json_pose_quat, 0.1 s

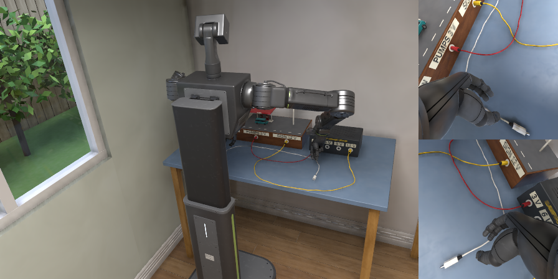R 389 -352 879, -46 -15 -88, 75 47 -47, 28, tips 13 19 105, 20 59 106, 5 59 105, -8 34 55, -18 33 50. L 393 145 880, -51 18 -84, -70 47 53, 28, tips 12 -18 105, 20 -59 106, 5 -60 106, -8 -34 55, -18 -33 50. Base. Camera -1128 -675 1806, 76 47 -46, 48 -87 -11
{"right": {"position": [0.389, -0.352, 0.879], "rotation": [0.167, -0.482, -0.840, 0.183], "gripper": 0.028, "thumb": [0.013, 0.019, 0.105], "index": [0.020, 0.059, 0.106], "middle": [0.005, 0.059, 0.105], "ring": [-0.008, 0.034, 0.055], "little": [-0.018, 0.033, 0.050]}, "left": {"position": [0.393, 0.145, 0.880], "rotation": [0.188, 0.467, -0.838, -0.212], "gripper": 0.028, "thumb": [0.012, -0.018, 0.105], "index": [0.020, -0.059, 0.106], "middle": [0.005, -0.060, 0.106], "ring": [-0.008, -0.034, 0.055], "little": [-0.018, -0.033, 0.050]}, "base": [0.000, 0.000, 0.000]}

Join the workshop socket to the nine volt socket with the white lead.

{"right": {"position": [0.359, -0.359, 0.875], "rotation": [0.101, -0.263, -0.945, 0.165], "little": [-0.017, 0.033, 0.049]}, "left": {"position": [0.365, 0.165, 0.877], "rotation": [0.107, 0.250, -0.946, -0.179], "gripper": 0.029}}
